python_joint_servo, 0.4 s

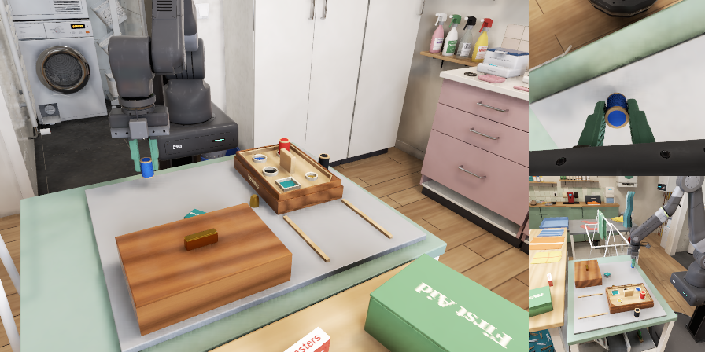R joints 19 35 101 0 44 -4, 439 -197 61, 0 0 -100, 25 97 0, 24. Torso joints 455. Base. Camera 1202 -292 435, -79 39 -48, 43 90 2
arm.servo_j([0.327, 0.607, 1.759, 0.002, 0.776, -0.072])
arm.gripper.move(0.024)
torso.move(0.455)
base.move(0.000, 0.000, 0.000)

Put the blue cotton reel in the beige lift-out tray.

arm.servo_j([0.133, 0.511, 1.780, -0.002, 0.851, 0.192])
arm.gripper.move(0.018)
